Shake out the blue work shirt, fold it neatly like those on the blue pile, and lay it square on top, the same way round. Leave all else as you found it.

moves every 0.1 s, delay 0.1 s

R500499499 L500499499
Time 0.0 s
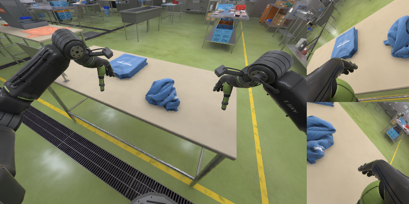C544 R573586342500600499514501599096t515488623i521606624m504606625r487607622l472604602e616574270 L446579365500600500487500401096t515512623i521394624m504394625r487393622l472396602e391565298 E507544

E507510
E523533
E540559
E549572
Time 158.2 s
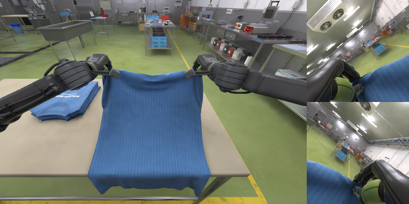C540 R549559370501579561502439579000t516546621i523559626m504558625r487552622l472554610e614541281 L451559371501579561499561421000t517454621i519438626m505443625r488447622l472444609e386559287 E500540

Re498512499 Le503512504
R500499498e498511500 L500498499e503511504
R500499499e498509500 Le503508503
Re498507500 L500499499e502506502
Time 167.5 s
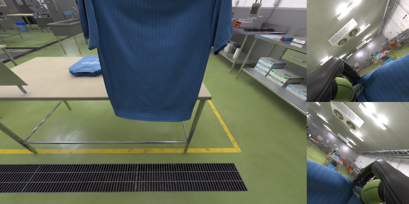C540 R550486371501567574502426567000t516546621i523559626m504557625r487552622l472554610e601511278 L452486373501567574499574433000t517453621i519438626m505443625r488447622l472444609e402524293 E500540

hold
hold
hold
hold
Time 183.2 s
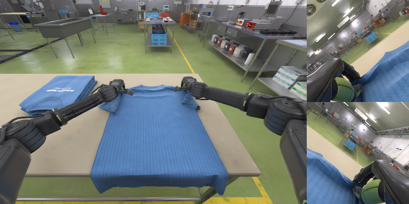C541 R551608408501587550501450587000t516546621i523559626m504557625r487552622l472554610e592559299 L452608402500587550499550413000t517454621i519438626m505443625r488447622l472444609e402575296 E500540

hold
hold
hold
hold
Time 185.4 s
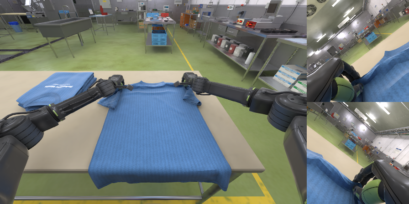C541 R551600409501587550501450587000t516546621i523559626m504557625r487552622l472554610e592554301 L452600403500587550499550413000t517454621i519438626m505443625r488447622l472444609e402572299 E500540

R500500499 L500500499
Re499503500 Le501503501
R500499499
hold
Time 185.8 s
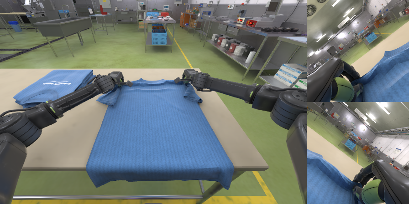C541 R551595409500587550501450586000t516546621i523559626m504557625r487552622l472554610e593552300 L452595403501587550499550414000t517454621i519438626m505443625r488447622l472444609e402569299 E500540

hold
hold
hold
R502499505 L502499506
R504500512501500500500 L504500514501500500500
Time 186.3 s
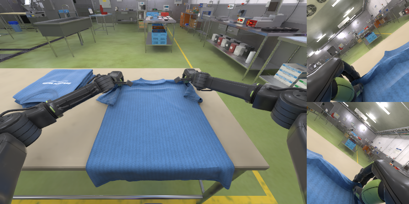C541 R551595409501587550501450587000t516546621i523559626m504557625r487552622l472554610e593552300 L452595403501587550499550413000t517454621i519438626m505443625r488447622l472444609e402569299 E500540

R505501519502500500500 L506500522502500500500
R507501524503500500500 L506500528502500500500
R508500526 L507500531503501500500
R508499525502501500500 L507500530
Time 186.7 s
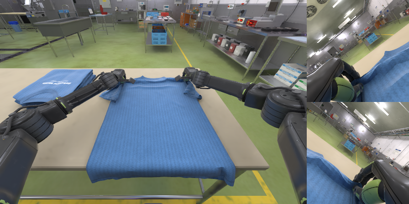C541 R553596417500585552501448585000t516546621i523559626m504557625r487552622l472554610e587554304 L454595412501586552499552414000t517454621i519438626m505443625r488447622l472444609e410569304 E500540

R506499520503501499500 L506499524502500500500
R505499514 L504498517502500500500
R503498506 L502499508
hold
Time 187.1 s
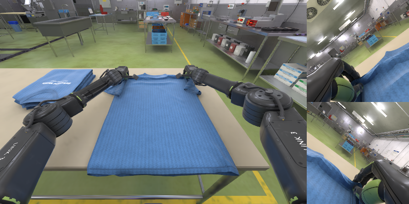C541 R556596426501584554501446584000t516546621i523559626m504557625r487552622l472554610e576556307 L457596424501584554498554416000t517454621i519438626m505443625r488447622l472444609e422568308 E500540

hold
hold
R500499499
hold
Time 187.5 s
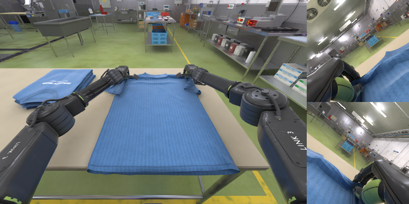C541 R556596427502584554501446584000t516546621i523559626m504557625r487552622l472554610e576556308 L457596424501584554498554416000t517454621i519438626m505443625r488447622l472444609e423568308 E500540

L499500499
hold
hold
hold
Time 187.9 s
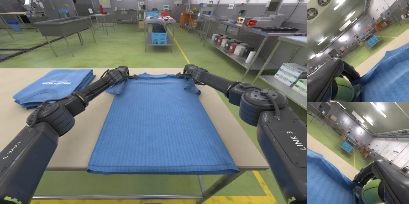C541 R556596427502584554501446584000t516546621i523559626m504557625r487552622l472554610e575556308 L457596424501584554498554416000t517454621i519438626m505443625r488447622l472444609e423568308 E500540

R500498498t502521490i497481493 L500497499t501480490i501520493
R500496499t501509496i498488495m500496498r500503500l500503500 L500496499t500491496i501513496m500503498r500497500l500497500
R500495499t499494501i498497498m500501500r500507500l501506500 L500496499t498506502i501506499m499499500r500494500l500495500
Rt499486503i499502499m500505500r500510500l500508500 L500496499t497515503i499499500m499495501r500492500l500494500
R500496499t499483503i499504499m501506500r500508500l500506500 L500496500t497516503m500494501r500493500l500493500
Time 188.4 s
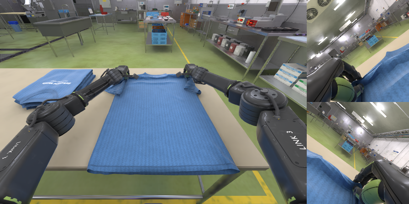C541 R556595428502584554501446584000t516544622i521559625m504558625r487556622l473558609e575556308 L457595425501584554498554416001t517457623i521440626m504442625r488443622l472441609e423568309 E500540

R500496499t499484502i500506500m500506500r500506500l500507500 L500496500t498514501i500496499m500494500r500495500l501494500
R499496499t500492500i500505500m500504500r500505500l500506500 L501495499t499507500i500496500m500496500r500495500l501494500
R499496498t500495500i500505500m500505500r500506500l500507500 L500495499t500503500i500496500m500496500r500496500l500495500
R499496498l500505500 L500496500t500502500i500495500m500496500r500495500l500496500
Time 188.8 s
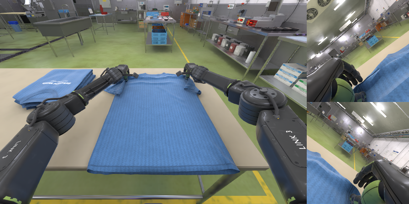C541 R556594428502584554501446584023t515527624i521565625m504565625r487565622l472566610e574555308 L457594425501584554498554416022t515473624i521436625m504435625r488435622l473433609e424567309 E500540

R500496499t500496500i500505500m500505500r500505500l500506500 L500496500t500504500i500495500m500495500r500495500l500495500
R500496499 L500496499i500495500m500496500r500495500l500496500
R500496499t500495500i500505500m500505500r500505500l500505500 L500496499t500505500i500495500m500496500r500496500l500495500
R500496499 L500496499t500504500i500496500m500496500r500496500l500496500
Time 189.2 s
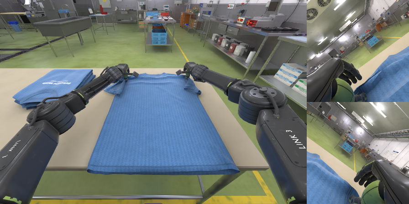C541 R556592428502584554501446584032t515523624i521570625m504570625r487571622l472573610e574555308 L457593425501584554498554416031t515476624i521430625m504430625r488429622l473428609e424567309 E500540

R500496499t500495500i500505500m500506500r500505500l500505500 L500496500t500505500i500496500m500495500r500496500l500495500
R500496498r500504500 L500496500t501504500i500496500m500496500r500496500l500496500
R500496498 L500496499
hold
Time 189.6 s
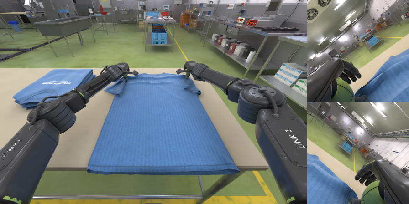C541 R556591429502584554501446584042t515518624i521575625m504576625r487576622l472578610e573554308 L457592426501584554498554416041t515481624i521425625m504425625r488424622l472422609e425566309 E500540

Ri500501500 Lt500501500
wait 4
R499499497
R499499496 L501498498
hold
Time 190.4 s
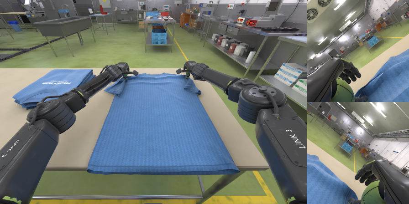C541 R556591429502584554501446584044t515518624i521576625m504577625r487577622l472578610e573554308 L457591426501584554498554416043t515482624i521424625m504424625r488424622l472422609e425566309 E500540

hold
hold
R501490498l500501500 L499490499t500501500m500499500r500499500l500499500
R503480497t500498500i500501500m500501500r500501500l500502500 L497479498t500502500i500499500m500498500r500498500l500498500e498486501
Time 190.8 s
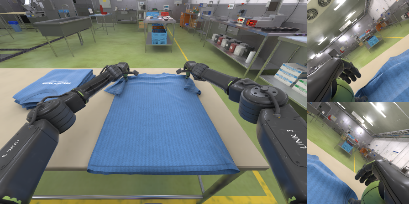C541 R556591428502584554501446584044t515518624i521576625m504577625r487577622l472578610e574554308 L457591426501584554498554416043t515482624i521424625m504424625r488424622l472422609e425566309 E500540

R506471495 L495470497
R508468493r500501500 L492468497i500499500
R511474493497500500500 L489475496497500501500
R512483492494500500500 L488483495494500501500
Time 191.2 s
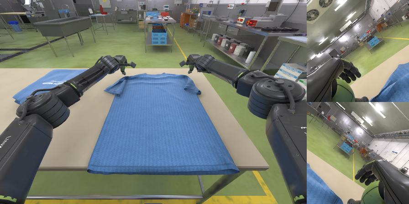C541 R559579427502584554501446584046t514516624i521577625m504578625r487578622l472580610e577548307 L455579425501584554498554416046t515484624i521423625m504422625r488422622l472420609e423559309 E500540

R515488489492500500500 L485488493492500500500
R517490486491500500500 L482489489491500500500
R518490482491500500500 L480490485491500500500
R520490479491500500500 L478491482491500500500
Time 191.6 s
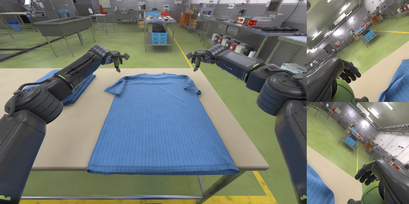C541 R566575422501590543501457590046t514516624i521577625m504578625r487578622l472580610e581543305 L448574421501590543498543410046t515484624i521423625m504422625r488422622l472420609e420554308 E500540

R522492476491500500500 L474492479491500500500
R524494474491500500500 L471493477491500500500
R526495471491500500500 L468494474491500500500
R528495468491500501500 L466495472491500500500
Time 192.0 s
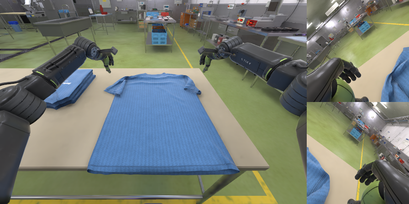C541 R576572411501595530502470595046t514516624i521577625m504578625r487578622l472580610e591539300 L436572412500595530498530405046t515484624i521423625m504422625r488422622l472420609e411551305 E500540

R530495465491500501500 L464496469491500500500e473494484
R530496465491500500500 L464497468491500500500
R525497470493500500500 L468497472492500500500
R519499478494500500500 L477499480494500500500
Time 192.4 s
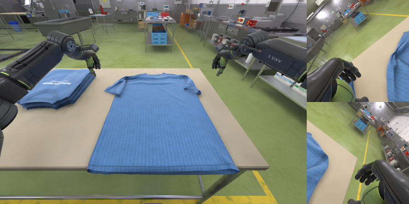C540 R589571396501598518502482598046t514516624i521577625m504578625r487578622l472580610e603537290 L420571399500598518498518402047t515484624i521423625m504422625r488422622l472420609e399550298 E500540

R511500488 L488499489
hold
R500499499
hold
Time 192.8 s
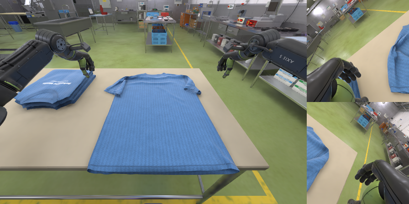C540 R593571392500599514502486599046t514516624i521577625m504578625r487578622l472580610e607537287 L415571395500599514498514401047t515484624i521423625m504422625r488422622l472420609e394550295 E500540

hold
L499499499
R500499500
L500499499
R500499500
hold
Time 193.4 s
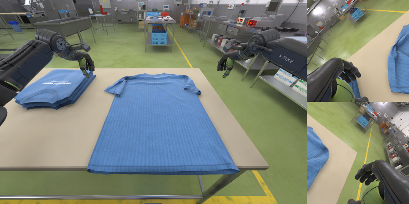C540 R593571392500599514502486599046t514516624i521577625m504578625r487578622l472580610e607536287 L415571395500599514498514401047t515484624i521423625m504422625r488422622l472420609e395550295 E500540

hold
R500498499
R500494499e498494501 L500495499e501495501
R499488499e499487501 L500488499e501488501
R499480499e499481501 L500480499e501481501
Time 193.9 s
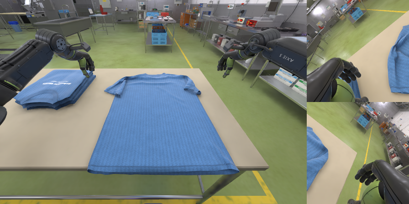C541 R593570392500599514502486599046t514516624i521577625m504578625r487578622l472580610e607537287 L415571395500599514498514401047t515484624i521423625m504422625r488422622l472420609e395550295 E500540

R500475498e499478501 L500475499e502477501
R500473498e498478501 L499474499e503477502
R500475499e498479502 L500475499e502479502
R500478499e498480502 L500478499e502480501
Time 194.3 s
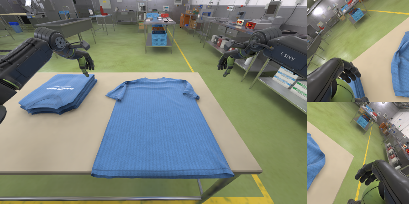C541 R593569392500599514502486599046t514516624i521577625m504578625r487578622l472580610e607536287 L415569395500599514498514401047t515484624i521423625m504422625r488422622l472420609e395550295 E500540

R500481499e499482501 L500481499e501482501
R500480499e499482501 L500480498e501482501
R500480499e499482501 L500480498e501481501
R500479499e499481501 L499479499e501480501
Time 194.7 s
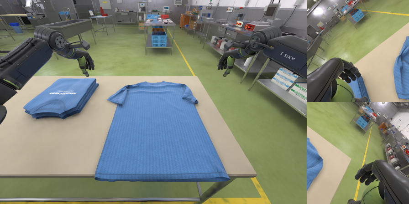C541 R593569392500599514502486599046t514516624i521577625m504578625r487578622l472580610e607536287 L415569395500599514498514401047t515484624i521423625m504422625r488422622l472420609e395550295 E500540

R500481498e499480501 L500480499e501480501
R500485498e500483501 L500485499e500483501
R500492499e500491501 Le500491501
hold
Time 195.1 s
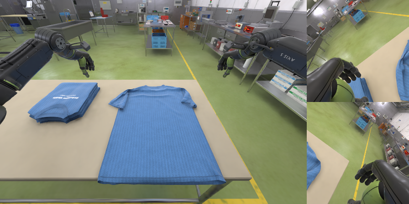C540 R593570392500599514502486599046t514516624i521577625m504578625r487578622l472580610e607536287 L415570395500599514498514401047t515484624i521423625m504422625r488422622l472420609e395550295 E500540

L500499499
hold
hold
E500501
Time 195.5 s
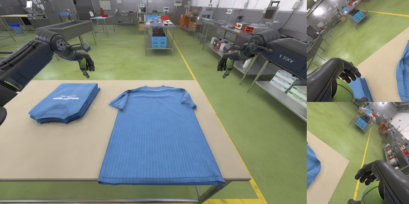C541 R593571392500599514502486599046t514516624i521577625m504578625r487578622l472580610e607536287 L415571395500599514498514401047t515484624i521423625m504422625r488422622l472420609e394549295 E500540

E500509
E500523
E500531
E500525
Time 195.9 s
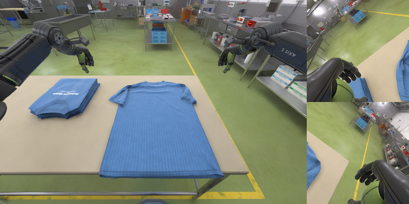C544 R593570393500599514502486599046t514516624i521577625m504578625r487578622l472580610e607535287 L415570396500599514498514401047t515484624i521423625m504422625r488422622l472420609e394548295 E500543

hold
hold
hold
hold
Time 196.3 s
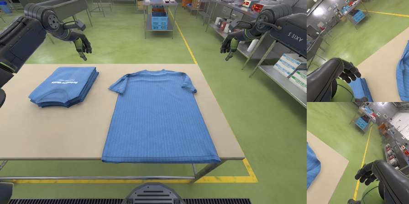C548 R593568393500599514502486599046t514516624i521577625m504578625r487578622l472580610e607533288 L415568396500599514498514401047t515484624i521423625m504422625r488422622l472420609e394547296 E500547

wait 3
R496499499500500501500
R489500501501500505500
R479501504501501510500
R469501506501501515500
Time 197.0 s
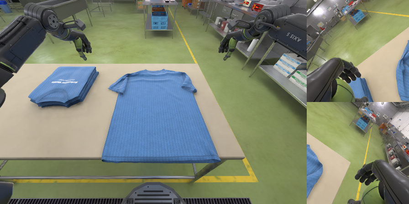C548 R589569394495599515503485599046t514516624i521577625m504578625r487578622l472580610e607534288 L415568396500599514498514401047t515484624i521423625m504422625r488422622l472420609e394547296 E500547

R459501507501501521500
R451500508501502527500
R442498508500504532500
R436495507497505538500
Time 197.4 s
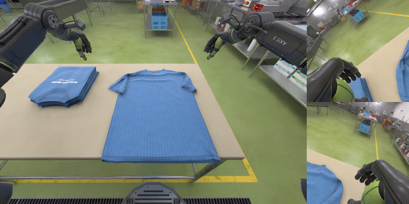C548 R569569398462591517511486598046t514516624i521577625m504578625r487578622l472580610e604538292 L415568396500599514498514401047t515484624i521423625m504422625r488422622l472420609e394547296 E500547

R434491506494505544500 L500499498
R435487505491507549500
R439483505487508553500
R446480505482509557500
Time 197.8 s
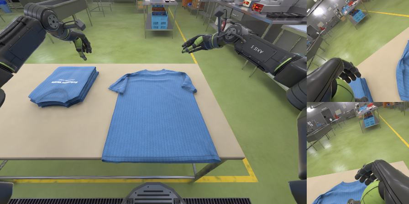C548 R538563402414548516523510597046t514516624i521577625m504578625r487578622l472580610e599547297 L415568396500599514498514401047t515484624i521423625m504422625r488422622l472420609e394547296 E500547

R457480507477510562500
R471482510472510566500
R486490515467511568500
R501502521463512570500
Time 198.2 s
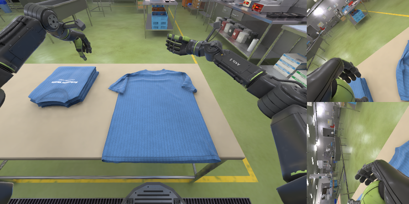C548 R521552407411465529503559580046t515516624i521577625m504578625r487578622l472580610e592561302 L415568396500599514498514401047t515484624i521423625m504422625r488422622l472420609e394547296 E500547

R513517527462514571500
R522534532463518566500
R524550533463522558500
R519559527464524548500e460515506
